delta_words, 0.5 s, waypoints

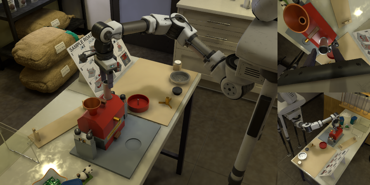R -133 683 938, 0 100 -1, -55 0 83, 49. Base. Camera 947, 0 62 79, 100 0 0

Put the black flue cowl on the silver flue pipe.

R right 72 down 1 away 53 cw 1 open 21 B500500500
